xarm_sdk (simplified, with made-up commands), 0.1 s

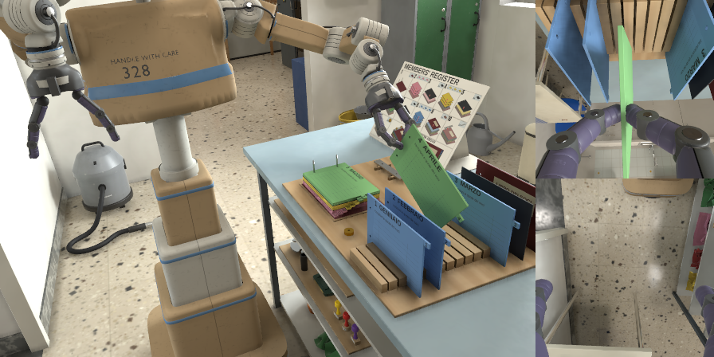R 474 -216 393, 0 0 -100, 0 100 0, 126, tips 0 -74 146, 0 74 147. L 543 471 254, 69 -1 -72, 1 100 0, 0, tips 0 6 145, 0 -7 146. Base. Camera 1341 -102 679, -85 26 -46, 34 94 -10
right.set_servo_cartesian([473.6, -216.1, 392.8, -179.9, -0.3, -180.0])
right.set_gripper_position(850)
right.move_thumb(0.0, -74.4, 146.1)
right.move_index(0.0, 73.6, 146.7)
left.set_servo_cartesian([542.9, 471.4, 254.1, 179.9, 44.0, 179.1])
left.set_gripper_position(0)
left.move_thumb(0.0, 6.3, 144.7)
left.move_index(0.0, -6.9, 146.4)
base.move(0.0, 0.0, 0.0)

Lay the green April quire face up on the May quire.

right.set_servo_cartesian([473.6, -216.1, 394.4, -179.9, -0.2, -180.0])
left.set_servo_cartesian([541.8, 471.3, 255.0, 179.8, 44.1, 179.0])
left.move_thumb(0.0, -21.5, 126.7)
left.move_index(0.0, 34.1, 115.0)
base.move(-30.4, 2.1, 0.0)
